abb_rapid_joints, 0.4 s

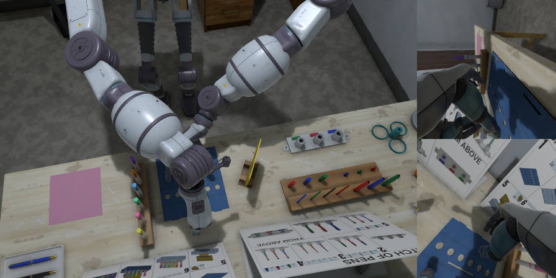R joints 108 -7 -75 40 53 -78 32, 925 170 60, -26 -19 -95, 94 18 -29, 41, tips 21 27 153, 30 88 155, 6 89 154. L joints -51 132 52 112 -8 -27 40, 805 148 47, 80 14 -58, -18 98 -1, 85, tips 21 14 152, 22 -129 153, 8 -55 93. Torso joints 398. Base. Camera 1138 203 987, -44 1 -90, 1 100 1
T_ROB_R: MoveAbsJ [108.2,-7.1,-75.2,39.7,52.9,-78.1,32.1], vmax, fine, tool0;
T_ROB_R: g_MoveTo 40.7;
T_ROB_R: Set_thumb [21.2,27.4,152.9];
T_ROB_R: Set_index [29.7,88.4,154.7];
T_ROB_R: Set_middle [5.9,88.5,154.3];
T_ROB_L: MoveAbsJ [-51.4,131.6,51.8,111.7,-8.4,-27.3,40.2], vmax, fine, tool0;
T_ROB_L: g_MoveTo 85.3;
T_ROB_L: Set_thumb [21.4,13.8,151.9];
T_ROB_L: Set_index [21.8,-129.2,152.5];
T_ROB_L: Set_middle [8.3,-54.7,92.6];
Set_torso [398.3];
Set_base [0.0,0.0,0.0];

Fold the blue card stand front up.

T_ROB_R: MoveAbsJ [108.6,-6.1,-82.8,40.9,58.5,-74.6,34.8], vmax, fine, tool0;
T_ROB_R: g_MoveTo 40.8;
T_ROB_R: Set_thumb [21.4,27.4,152.8];
T_ROB_R: Set_index [29.7,87.8,154.0];
T_ROB_R: Set_middle [5.9,88.8,154.3];
T_ROB_L: MoveAbsJ [-57.0,133.1,54.9,105.3,-12.7,-24.5,42.2], vmax, fine, tool0;
T_ROB_L: g_MoveTo 85.4;
T_ROB_L: Set_thumb [21.4,13.5,151.9];
T_ROB_L: Set_index [22.2,-129.7,152.5];
T_ROB_L: Set_middle [8.2,-54.7,92.5];
Set_base [0.1,0.1,0.0];
